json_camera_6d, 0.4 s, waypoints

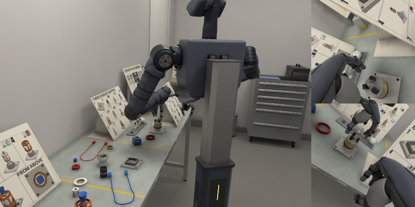R 217 74 1680, -3 96 27, -95 -11 29, 16, tips 15 25 124, 15 69 126, 7 43 74, -10 40 66, -21 39 60. L 15 88 1663, -6 96 26, 46 25 -85, 73, tips 15 -3 125, 24 -90 125, 7 -91 126, -10 -41 61, -22 -40 55. Base. Camera 632, 2 -96 -26
{"right": {"position": [0.217, 0.074, 1.680], "rotation": [-0.305, 0.248, -0.920, -0.952, -0.107, 0.286], "gripper": 0.016, "thumb": [0.015, 0.025, 0.124], "index": [0.015, 0.069, 0.126], "middle": [0.007, 0.043, 0.074], "ring": [-0.010, 0.040, 0.066], "little": [-0.021, 0.039, 0.060]}, "left": {"position": [0.015, 0.088, 1.663], "rotation": [0.886, -0.070, 0.458, 0.460, 0.254, -0.851], "gripper": 0.073, "thumb": [0.015, -0.003, 0.125], "index": [0.024, -0.090, 0.125], "middle": [0.007, -0.091, 0.126], "ring": [-0.010, -0.041, 0.061], "little": [-0.022, -0.040, 0.055]}, "base": [0.000, 0.000, 0.000]}

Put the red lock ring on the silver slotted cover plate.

{"right": {"position": [0.216, 0.074, 1.680], "rotation": [-0.304, 0.246, -0.920, -0.952, -0.110, 0.285], "gripper": 0.015, "thumb": [0.015, 0.025, 0.125], "index": [0.015, 0.068, 0.125], "middle": [0.007, 0.044, 0.074], "ring": [-0.010, 0.040, 0.066], "little": [-0.021, 0.039, 0.059]}, "left": {"position": [-0.015, 0.091, 1.612], "rotation": [0.890, -0.079, 0.449, 0.453, 0.254, -0.854], "gripper": 0.074, "thumb": [0.015, -0.003, 0.125], "index": [0.024, -0.090, 0.125], "middle": [0.006, -0.091, 0.126], "ring": [-0.010, -0.041, 0.064], "little": [-0.021, -0.039, 0.059]}, "base": [0.000, 0.000, 0.000]}
